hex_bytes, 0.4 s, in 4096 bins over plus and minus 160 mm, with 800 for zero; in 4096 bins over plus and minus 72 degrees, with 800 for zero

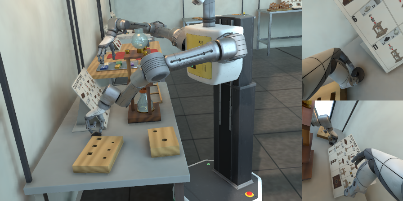R -300 411 1871, 0 100 0, -64 0 -77, 89, tips 10 -1 133, 26 104 135, 7 104 135, -11 44 71. L -343 688 1438, 0 100 0, 100 0 3, 17, tips 15 -27 134, 17 -74 136, 7 -47 80, -11 -43 71. Base. Camera 727, -3 35 94, 100 7 0

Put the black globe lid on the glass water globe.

80080080080080080024A8008008008008008008008008008008008008057FF841800800800D61800800800800800800800800800800800800800800800
